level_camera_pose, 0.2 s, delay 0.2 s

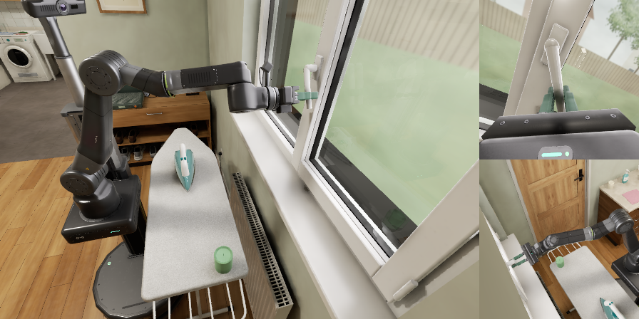R 231 256 655, 96 2 27, 24 -49 -84, 17. Camera 1704, 2 62 79, 100 -4 0
R558564414596502527524451416017

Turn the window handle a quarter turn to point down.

R555566428595500530530495405000
